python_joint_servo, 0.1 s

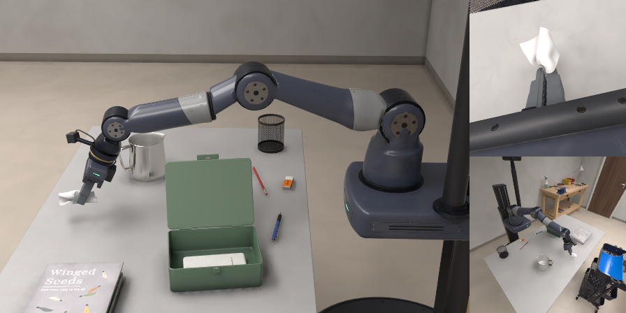R joints -8 80 19 0 53 -1, 838 106 60, 46 6 -89, 15 -99 2, 2. Torso joints 455. Camera 368 1576 887, 5 -90 -43, -100 -6 -1
arm.servo_j([-0.137, 1.399, 0.331, -0.008, 0.928, -0.016])
arm.gripper.move(0.002)
torso.move(0.455)

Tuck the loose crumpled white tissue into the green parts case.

arm.servo_j([-0.137, 1.393, 0.324, -0.008, 0.940, -0.016])
arm.gripper.move(0.005)
